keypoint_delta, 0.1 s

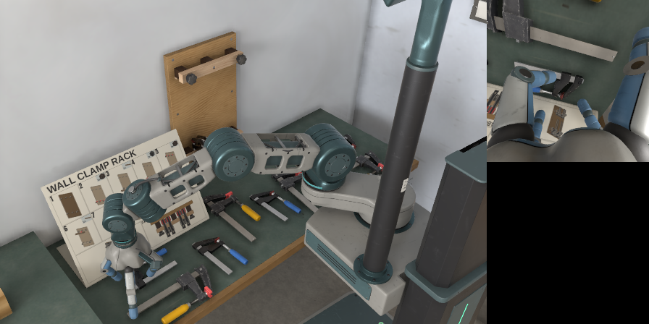R -288 1062 886, -2 99 15, -99 1 -16, 63, tips 0 -41 157, 125 0 136, 0 41 157, -85 0 157. Base. Camera 1119, 0 61 79, 100 0 0

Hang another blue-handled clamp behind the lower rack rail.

R500506500496501499504501501t500500500i500500501m500500500r500500500 B500500500
